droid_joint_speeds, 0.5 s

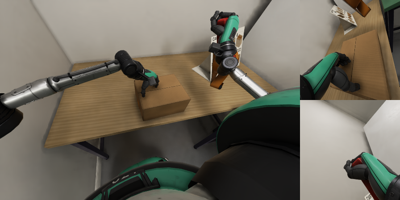R joints -27 56 32 122 119 39 -34, 494 -487 1193, 100 -8 -4, 0 -51 86, 0, tips 37 65 101, 19 36 74, 5 34 73, -10 33 69, -23 37 54. L joints 83 9 -88 89 68 -54 17, 435 -180 938, 0 0 -100, -41 91 0, 77, tips 18 -1 124, 20 -93 125, 3 -92 124, -12 -94 122, -28 -96 107. Torso joints 279. Base. Camera 107 -30 1325, 55 -26 -80, -39 -92 3

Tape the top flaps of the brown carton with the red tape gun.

[0.54, -0.15, -0.64, 0.08, -0.25, 0.79, 0.02, 1.00, -0.002, 0.002, 0.000, 0.003, -0.001, 0.001, 0.000, 0.000, 0.000, 0.000, 0.000, 0.000, 0.000, 0.000, 0.000, 0.00, 0.00, 0.00, 0.00, 0.00, 0.00, 0.00, 0.19, 0.000, 0.000, 0.000, 0.000, 0.000, 0.000, 0.000, 0.000, 0.000, 0.000, 0.000, 0.000, 0.000, 0.000, 0.000, 0.000, 0.000, 0.000, 0.000]
